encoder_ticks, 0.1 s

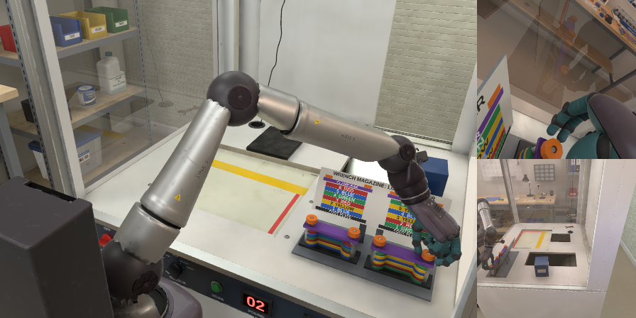R joints 21 43 -35 75 -9 47 63, 454 -473 89, 0 2 -100, -20 -98 -1, 29, tips 14 25 124, 24 69 125, 6 69 125, -10 43 56, -22 42 51. Torso joints 604. Base. Camera -337 -417 693, 78 40 -49, 46 -89 1
2288,2542,1650,2902,1940,2582,2764,29,14,25,124,24,69,125,6,69,125,-10,43,56,-22,42,51,604,0,0,2048

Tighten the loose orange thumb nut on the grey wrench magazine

2451,2443,1848,3005,1959,2372,2375,29,14,25,123,24,70,125,6,69,125,-10,41,59,-21,40,54,604,0,0,2048
